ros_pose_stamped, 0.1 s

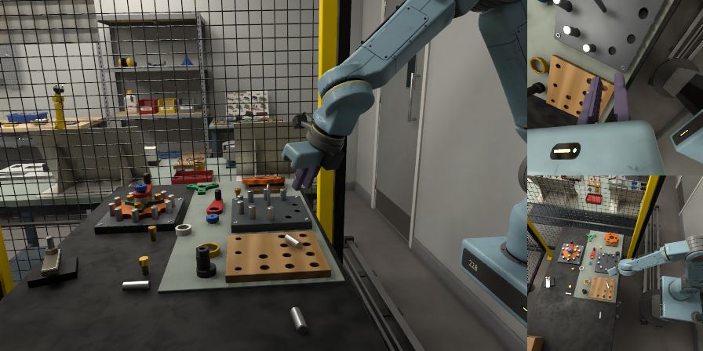R 565 -26 101, 30 -30 -90, -80 -59 -6, 19. Base. Camera 685 692 318, -5 -96 -27, -100 6 -3
pose: {position: {x: 0.5650, y: -0.0262, z: 0.1009}, orientation: {x: 0.869, y: -0.445, z: 0.207, w: 0.070}}
gripper: {position: 0.0189}
base: {forward: 0.0000, left: 0.0000, turn_left: 0.000}

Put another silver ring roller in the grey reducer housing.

pose: {position: {x: 0.5682, y: -0.0094, z: 0.0973}, orientation: {x: 0.873, y: -0.465, z: 0.142, w: 0.038}}
gripper: {position: 0.0219}
